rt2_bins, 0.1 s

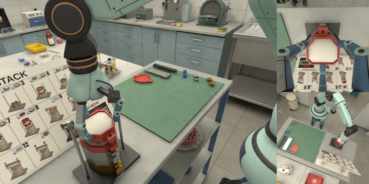R 360 424 182, 0 0 -100, 51 86 0, 82, tips 0 -48 146, 42 24 146, -44 25 146. Base. Camera 49 588 476, 59 -61 -53, -74 -67 -5

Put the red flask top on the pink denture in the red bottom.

0 128 128 126 128 128 130 135 128 128 128 128 128 128 128 128 128 128 128 128
